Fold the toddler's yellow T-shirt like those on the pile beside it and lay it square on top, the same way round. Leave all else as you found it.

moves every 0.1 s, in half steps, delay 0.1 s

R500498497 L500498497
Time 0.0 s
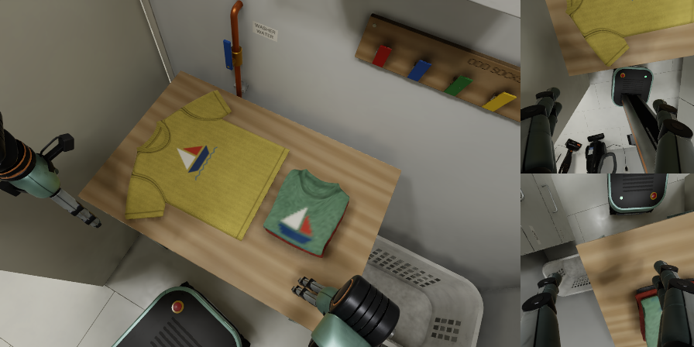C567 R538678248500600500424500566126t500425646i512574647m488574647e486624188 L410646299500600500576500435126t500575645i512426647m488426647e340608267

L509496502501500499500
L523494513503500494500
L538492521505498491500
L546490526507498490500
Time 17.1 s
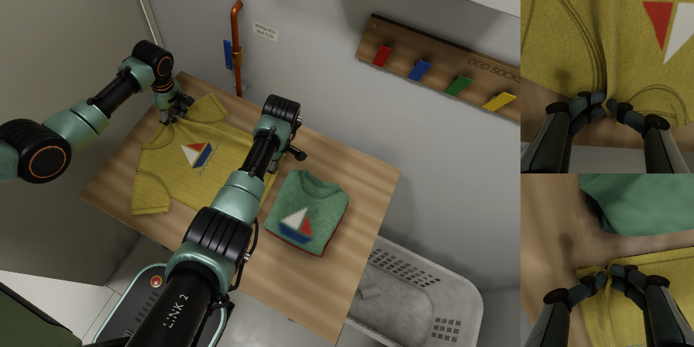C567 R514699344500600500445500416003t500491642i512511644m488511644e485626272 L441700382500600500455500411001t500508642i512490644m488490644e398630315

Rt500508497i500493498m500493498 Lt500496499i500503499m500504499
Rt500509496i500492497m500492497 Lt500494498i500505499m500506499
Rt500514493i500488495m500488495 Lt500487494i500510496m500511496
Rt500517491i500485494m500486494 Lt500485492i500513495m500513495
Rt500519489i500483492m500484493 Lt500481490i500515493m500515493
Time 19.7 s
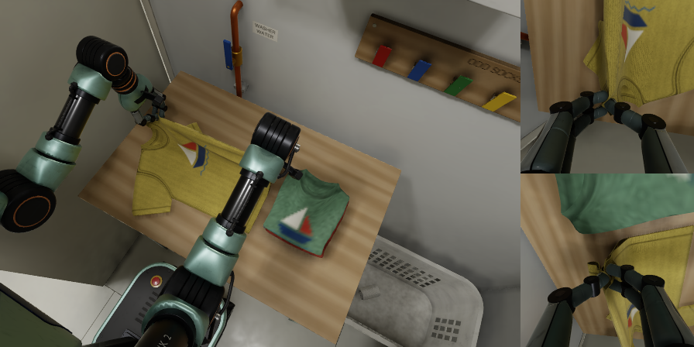C567 R506676330496597524442517420000t500494642i512507644m488507644e472643249 L433676367517598511455518413000t500505642i512493644m488494644e387644295

R485458470509500502500 L483458468505500494500
R483460468509502502500 L483460468505500494500
R486460468509502502500 L483460468504500493500
R485462470509502502500 L483462471504502493500
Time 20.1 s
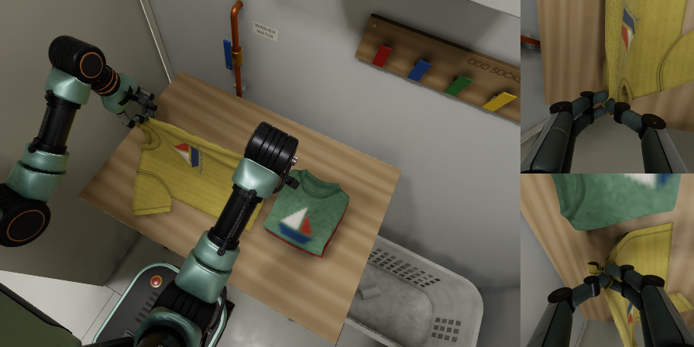C567 R503668324495595530441521422000t500494642i512507644m488507644e468645244 L430668361522597514456523413000t500505642i512493644m488494644e385646289

R485464472510502504500 L485464472503502494500
R485468472511500502500 L485468472503500494500
R487470472510500501500 L486470474504500493500
R488474475509502502500 L486474477505500494500
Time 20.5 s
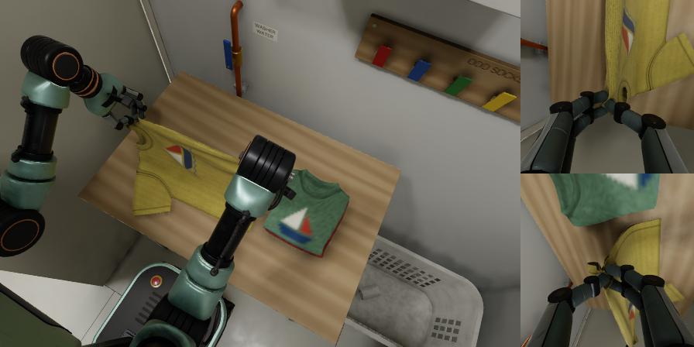C567 R500661318494593537440526424000t500494642i512507644m488507644e466647239 L427661356527595517456527414000t500505642i512493644m488493644e382647285

R488476478509502502500 L486476479505502494500
R489482479509500502500 L488480481504502493500
R491484483509500502500 L491484483504500493500
R495490490 L494490489
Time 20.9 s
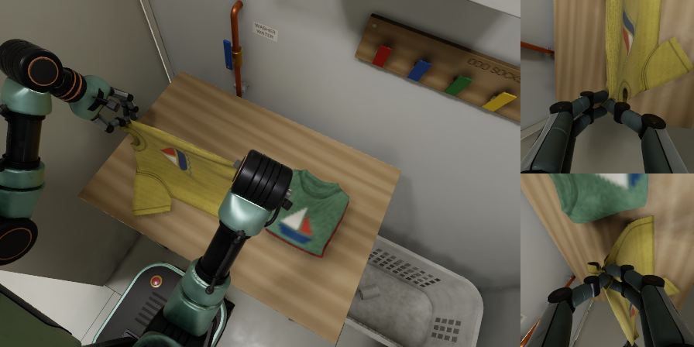C567 R498657315493590543439530427000t500494642i512507644m488507644e466648234 L425657352531593520457532416000t500505642i512493644m488493644e379648281

R498494496503500500500
hold
hold
hold
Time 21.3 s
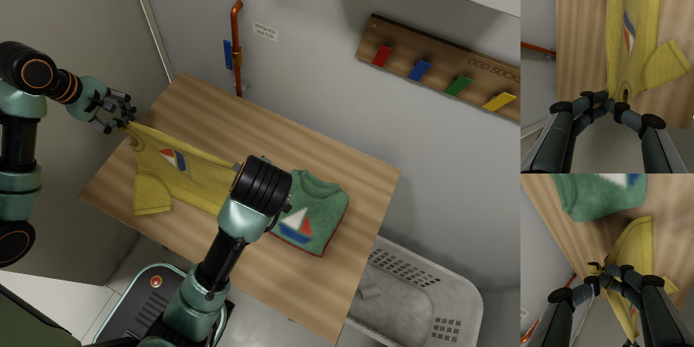C567 R498657314493590544439531427000t500494642i512507644m488507644e466648233 L425657352532593520458533416000t500505642i512493644m488493644e379648281

hold
hold
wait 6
R503508506496502502500 L503508506497500503500
R508516515492502500500 L508516515495500506500
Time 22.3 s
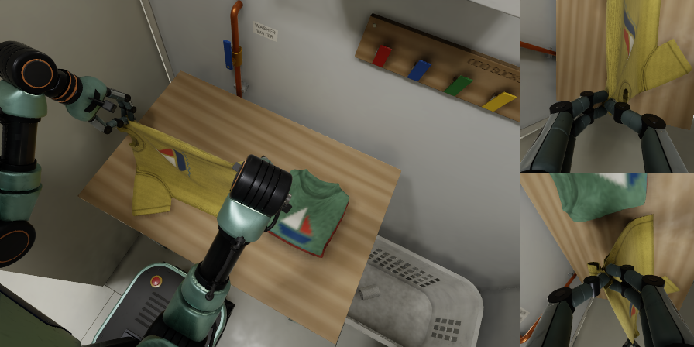C567 R498657314493590544439531427000t500494642i512507644m488507644e466648234 L424657352531593520458533415000t500505642i512493644m488493644e379648281

R511520521489500500500 L509520519495500506500
R511520521489500500500 L509520519495500506500
R511520518489500500500 L509520517495498506500
R509520517489502500500 L509518517496498507500
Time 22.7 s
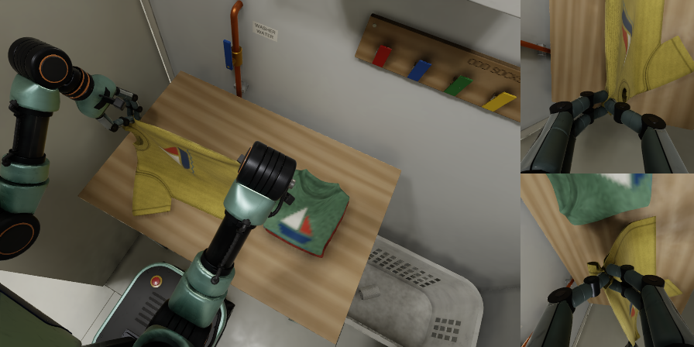C567 R501662319492593535438523425000t500495642i512507644m488507644e468646240 L427662356526595515456526414000t500505642i512493644m488493644e382647286

R509518517489502500500 L509518517496498507500
R511520518489500500500 L511520518493500507500
R511524521487500499500 L511524521493500507500
R514526523489500498500 L511526524493500507500
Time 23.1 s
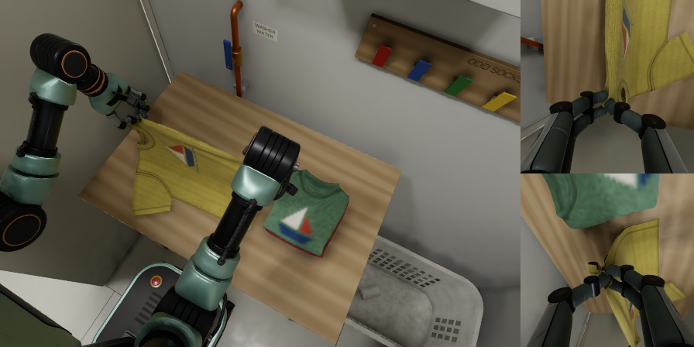C567 R503666322492596528438517424000t500495642i512507644m488507644e471644245 L429666360522597512456521413000t500505642i512493644m488493644e384646290

R512526525489498498500 L512528525495498509500
R514528523489498498500 L514528523495498509500
R512528525489500498500 L514526523495500509500
R512528525489500498500 L514526523493500507500
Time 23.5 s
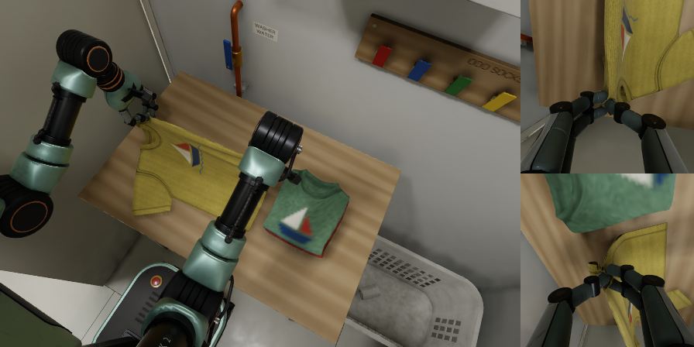C567 R506673328493598518439510422000t500495642i512507644m488507644e473642252 L432673366515599507455513412000t500505642i512493644m488494644e388643296

R512526525489498498500 L512528525495500509500
R512526525489498498500 L512528525495500509500
R514526523489500498500t500520488i500483491 L514526523495500509500
R512526522489500498500 L514526523495498506500
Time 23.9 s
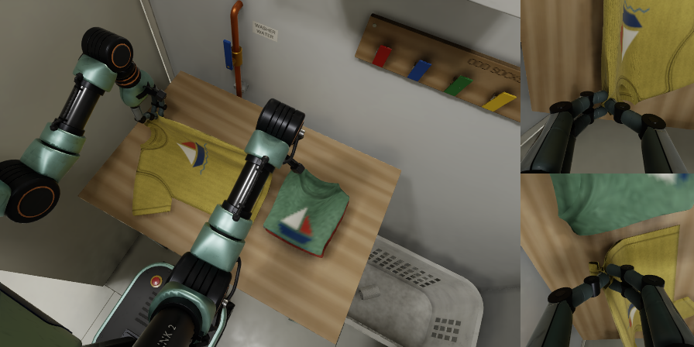C567 R508679333494599510439504421000t500495642i512507644m488507644e477637258 L434679370509600503454507411000t500505642i512493644m488494644e391640303

R514524523490498499500 L514524523495498506500
R512522525493498499500 L512522525496500507500
R514520526493498499500 L512518525496500507500
R514520526491498498500 L515520525495500506500
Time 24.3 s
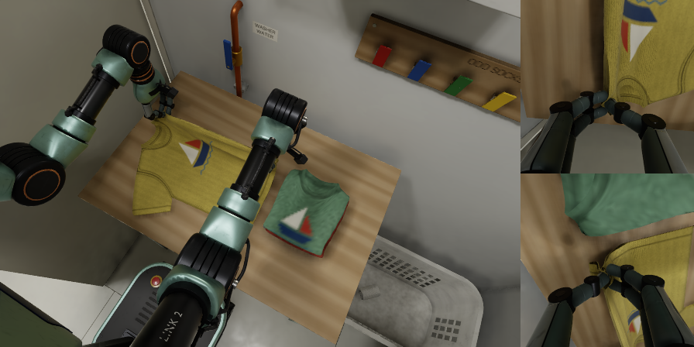C567 R511684338494600503440499420000t500495642i512507644m488507644e481632265 L437684376504600499455501411000t500505642i512493644m488494644e394635310

R515518525491498498500 L512518525496500504500
R512520525494498497500 L512520525497500506500
R512520525494498497500t500520488 L514520526497500506500
R512518522493498499500 L514518523497500506500
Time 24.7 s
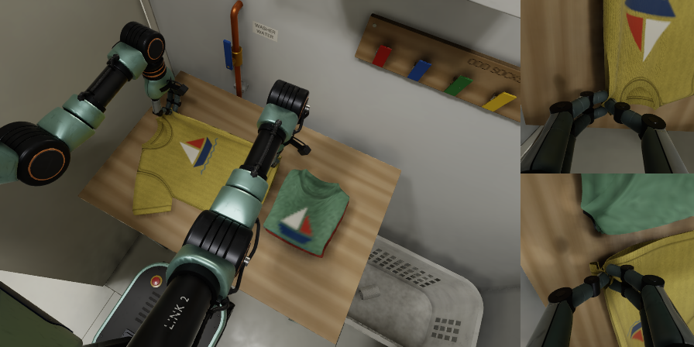C567 R514689344495600497442495419000t500495642i512507644m488507644e486623273 L441689381499600495455495411000t500505642i512493644m488494644e398628318

R510508512496498499500 L506508514497500503500
R503500503
hold
hold
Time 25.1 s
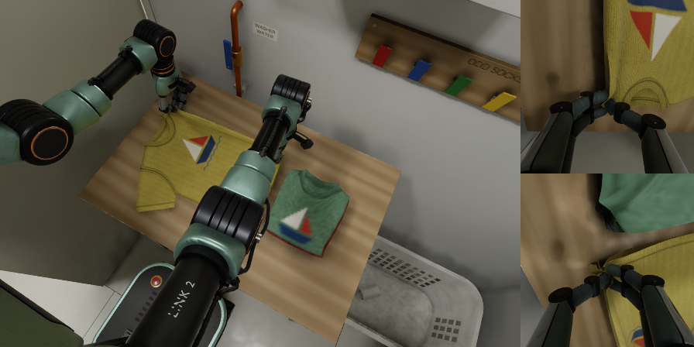C567 R516691347496600494442493419000t500495642i512507644m488508644e489618277 L442691384497600494455493411000t500505642i512493644m488494644e400624321

hold
hold
hold
hold
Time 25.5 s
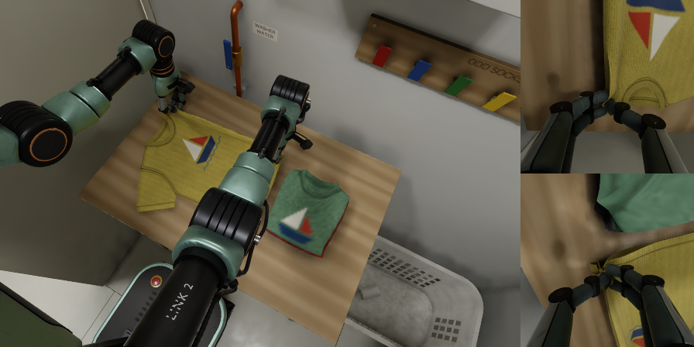C567 R516691347496600494442493419000t500495642i512507644m488508644e489618277 L442691384497600494455493411000t500505642i512493644m488494644e400624321

hold
hold
hold
R500496497499510499500
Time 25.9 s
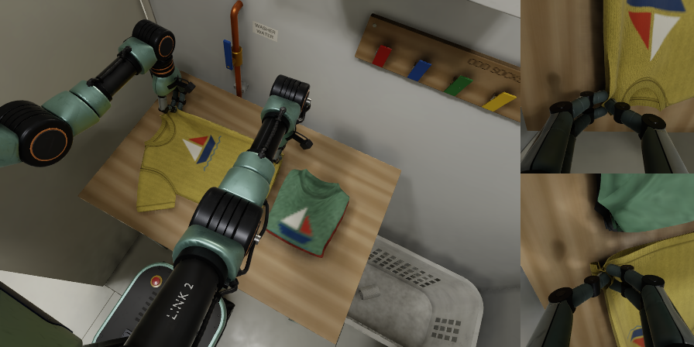C567 R516691347496600494442493419000t500495642i512507644m488508644e489618277 L442691384497600494455493411000t500505642i512493644m488494644e400624321

R500496497499522499500
R500496497499532499500
R501498496497536497500
R500496497497542497500
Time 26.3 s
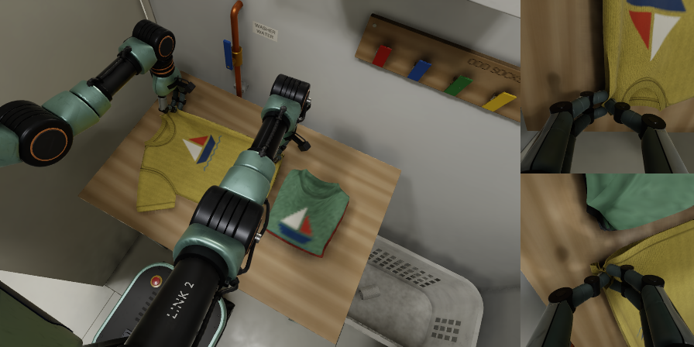C567 R516691347496600493427493432000t500495642i512507644m488508644e489617278 L442691384497600494455493411000t500505642i512493644m488494644e400624321

R500496497498544496500
R500496497498546496500
R500496497497544497500
R501494499497542497500
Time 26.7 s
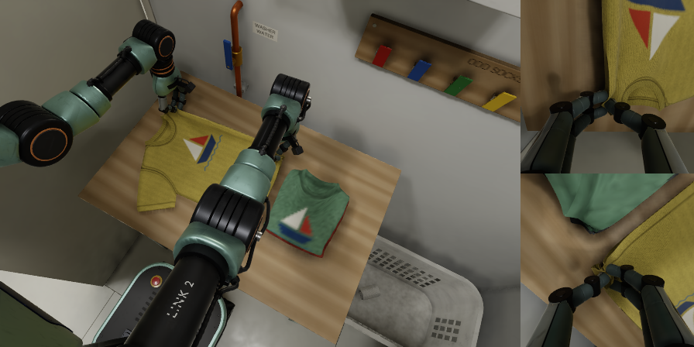C567 R516691347496600493409493458000t500495642i512506644m488508644e489616278 L442691384497600494455493411000t500505642i512493644m488494644e400624321

R503496497497540497500
R501496496499534499500
R501496496499528499500
R501496496500518497500
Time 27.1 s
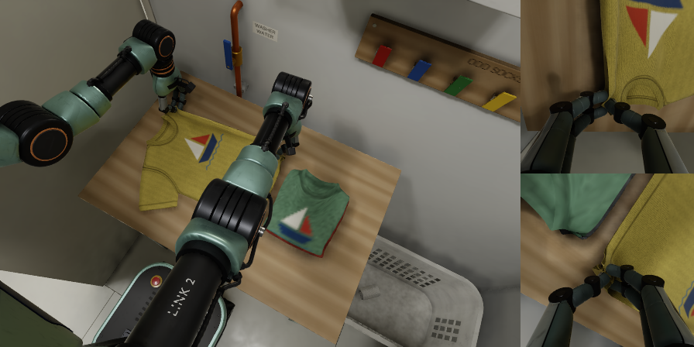C567 R517691347495600492402494482000t500495642i512506644m488508645e490615279 L442691384497600494455493411000t500505642i512493644m488494644e400624321

hold
R498498496500500500500
hold
hold
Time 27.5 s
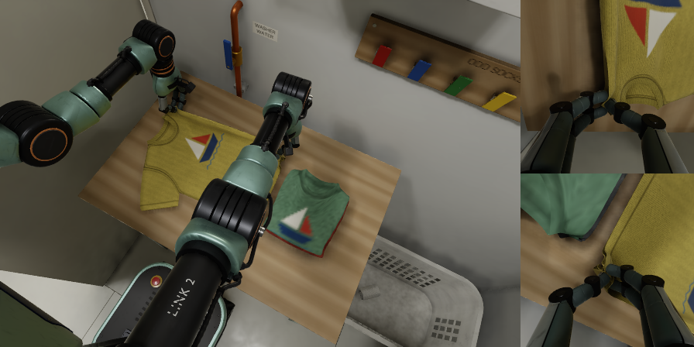C567 R517691347496600492401495485000t500495642i512506644m488508645e490614279 L442691384497600494455493411000t500505642i512493644m488494644e400624321

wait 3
R498496496
R498494496e500512500 Le502506504
Re497524497 Le503516503
Re497530497 Le503522503
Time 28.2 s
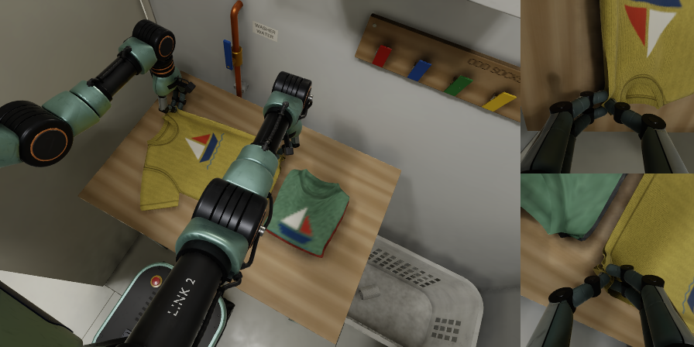C567 R517691347496600492401495485000t500495642i512506644m488508645e490618279 L442691384497600494455493411000t500505642i512493644m488494644e400626321

Re499532499 L499494499e503524503
Re499536499 Le503530503
Re499538501 Le503534503
Re500538503 Le504534504
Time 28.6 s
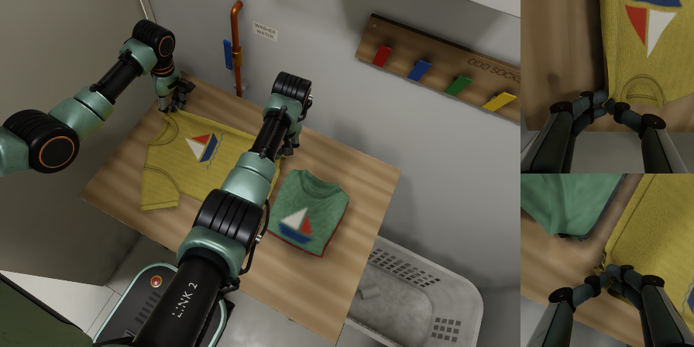C567 R517691347496600492401495485000t500495642i512506644m488508645e489626278 L442691384497600494455493411000t500505642i512493644m488494644e400634320

Re500538503 Le506534505
Re502538504 Le506534505
Re502538504 Le506534505
Re503534506 Le505532507
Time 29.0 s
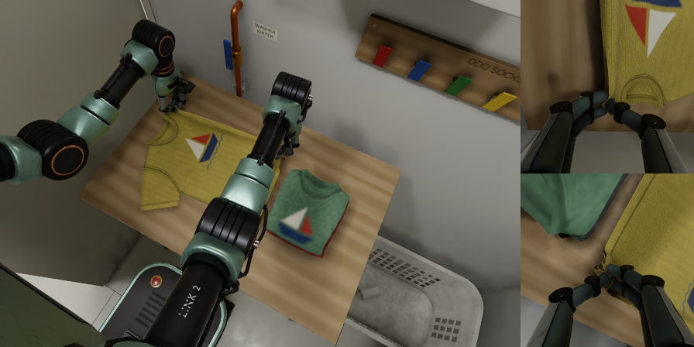C567 R517690347496600492401495485000t500495642i512506644m488508645e488635278 L442691384497600494455493411000t500505642i512493644m488494644e401642321

Re503530506 Le506528508
Re503524506 Le505524507
R500498497e503520506 L498500496e505520507
Re503514506 Le505514507
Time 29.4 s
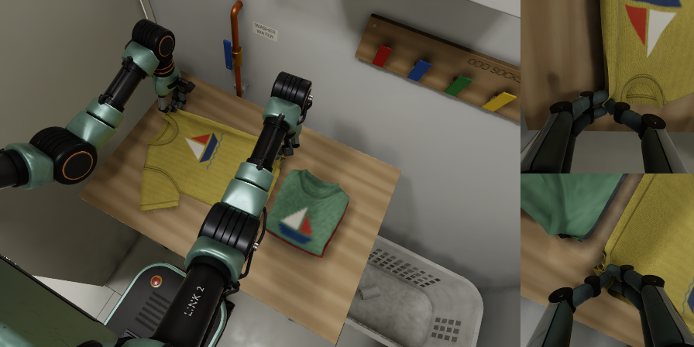C567 R517690347496600492401495485000t500495642i512506644m488508645e488642278 L442691384497600494455493411000t500505642i512493644m488494644e401648321

hold
Re503502506 Le503502506
hold
L499500499
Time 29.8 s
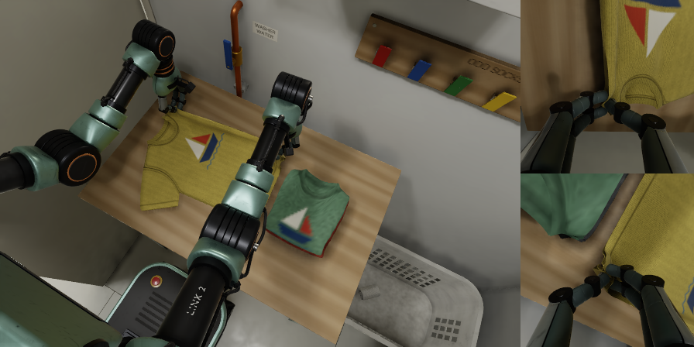C567 R517690347496600492401495485000t500495642i512506644m488508645e488644279 L442691384497600494455493411000t500505642i512493644m488494644e402650322

hold
hold
hold
R500500500497508500500 L499500501
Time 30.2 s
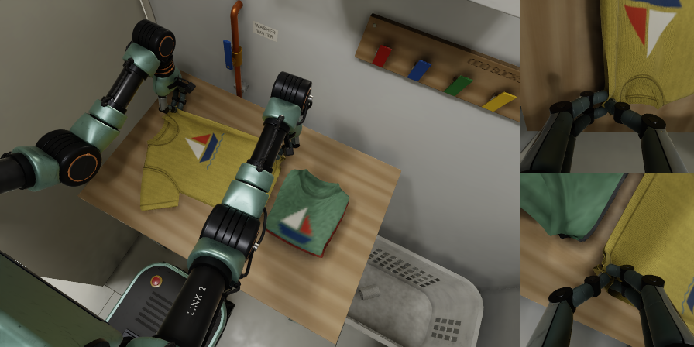C567 R517690347496600492401495485000t500495642i512506644m488508645e488644279 L442691384497600494455493411000t500505642i512493644m488494644e402650322

R500502500493514502500 L500502503499500501500
R501504501490516502500 L500502503
R503504503490516502500 L500502503
R503502503492516503500 L502502504
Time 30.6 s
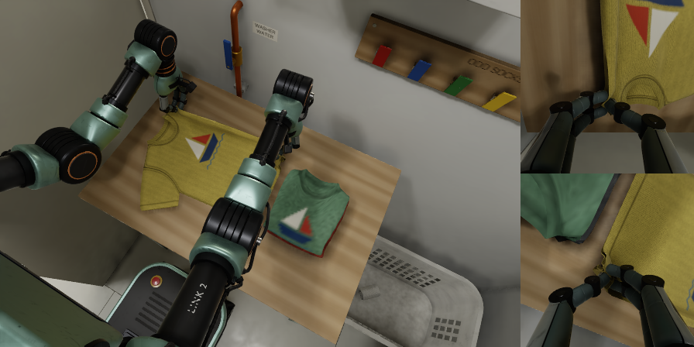C567 R517692348493599486400493495000t500495642i512506644m488508645e490639282 L443692385497600493455492411000t500505642i512493644m488494644e402649323

R503502500492516503500 L502502504499500501500
R504502501496512502500 L502502504
R506504505501506499500 L502504507
R505504507506500497500 L502504510
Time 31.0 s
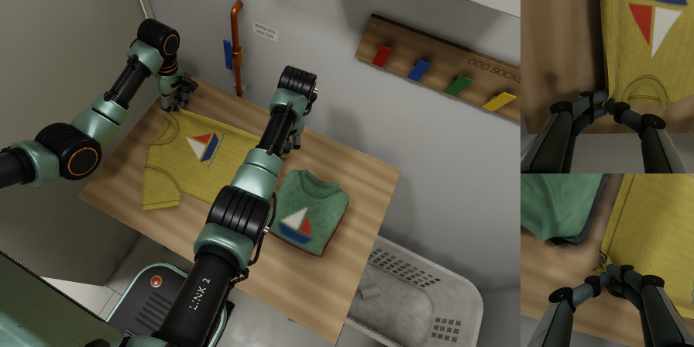C567 R518693349491598484400491503000t500496642i512506644m488508645e493633284 L444693386496600492455491411000t500505642i512493644m488494644e403647324

R505504507506500497500 L503504511500500500500
R506504505506500497500 L505504510499500501500
R507502507 L505504510
R507504507504500498500 L503502511
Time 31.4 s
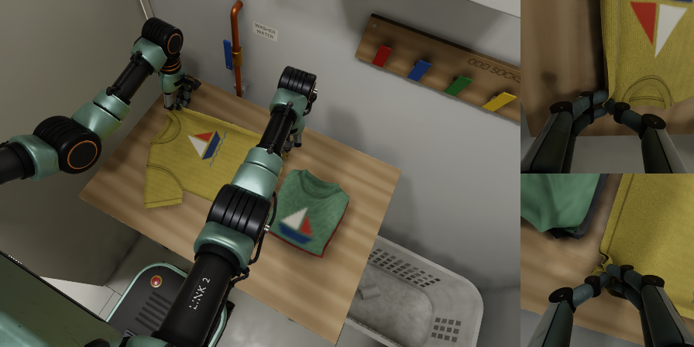C567 R519694351493599487400493502000t500496641i512506644m488508645e493632284 L445694389495600491455490411000t500505642i512493644m488494644e404643327

R507502507506502497500 L502504510500500500500
R504502501
hold
hold
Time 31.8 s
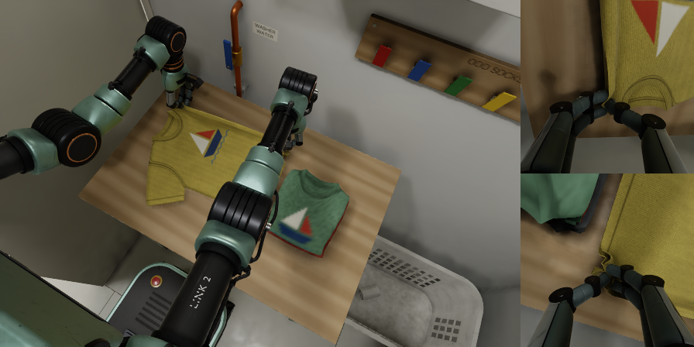C567 R520695353494599489400494503000t500496641i512506644m488508645e493631285 L446695390495599491455490411000t500505642i512493644m488494644e404641329

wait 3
L499502501
L502504504501500499500
L500506506
L500506506501500499500t500482489i500516492m500516492
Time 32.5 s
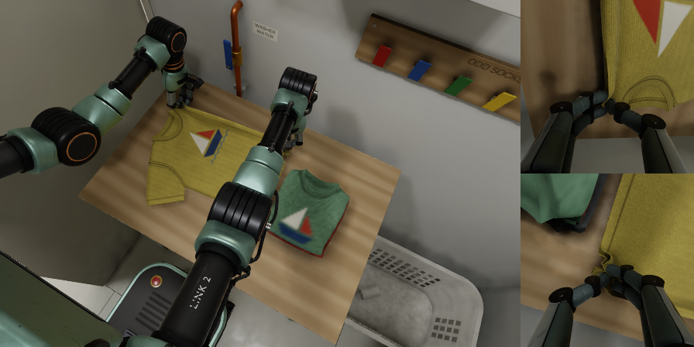C567 R520695353494599489400494503000t500496641i512506644m488508645e493631285 L446696391496600491455491411000t500505642i512493644m488494644e404640329

L499502504503500500500t500486493i500512495m500512495
L499498501503500500500t500488494i500510496m500510496
L500498500t500493497i500507498m500506498
L500498500501500499500t500503501i500498500m500498500
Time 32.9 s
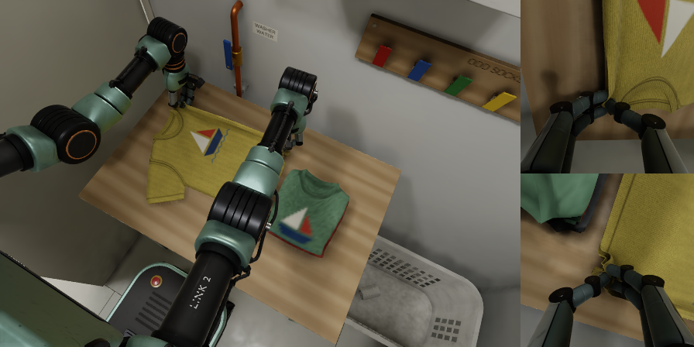C567 R520695353494599489400494503000t500496641i512506644m488508645e493631285 L447696392496600493455492411000t500505642i512493645m488493645e404639330

L499498501t500510503i500493502m500492502
L499498501503500500500t500511503i500492502
L501498501t500513502i500490501m500489501
L503496500501500499500t500506501i500495501m500495501
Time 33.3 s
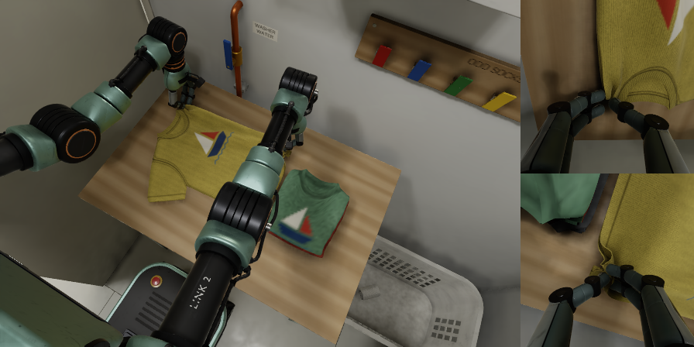C567 R520695353494599489400494503000t500496641i512506644m488508645e493631285 L447696393496600494455493411011t500514645i512486646m488487646e405639330

L500496500501500499500t500506500i500494500m500494500
L500496500m500496500
L500498500501500499500t500505500i500495500m500495500
R497496497500498500500 L500494500504500498500t500503500
